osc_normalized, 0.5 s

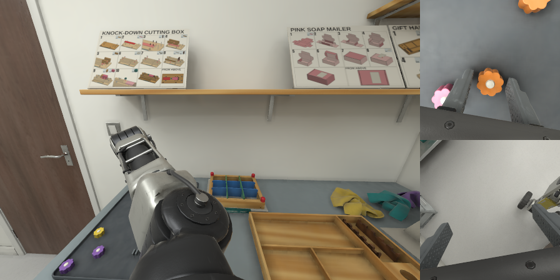R 272 -289 341, -32 -34 -88, -73 68 0, 110. L -158 735 24, -9 15 -98, 84 54 0, 45. Base. Head 80 18. Camera 56 92 540, 17 94 -31, 98 -17 0

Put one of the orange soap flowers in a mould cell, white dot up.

[0.000, 0.000, 0.000, 0.000, 0.000, 0.000, -1.00, 0.000, 0.001, 0.000, -0.013, 0.002, 0.000, 0.36, 0.000, 0.000, 0.000, 0.000, 0.000]
